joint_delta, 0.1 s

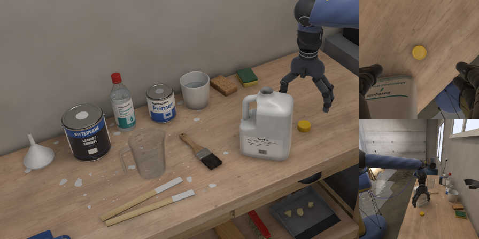R joints 22 112 -36 93 -77 20 -85, 427 -907 145, -1 0 -100, -98 17 1, 134, tips 0 -79 177, 15 77 178, -15 78 178. Torso joints 669. Camera 279 430 1174, 33 -70 -64, -93 -35 -10

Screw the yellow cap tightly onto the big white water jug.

R488502492501521502505492t500507500i500492500m500493500 T501
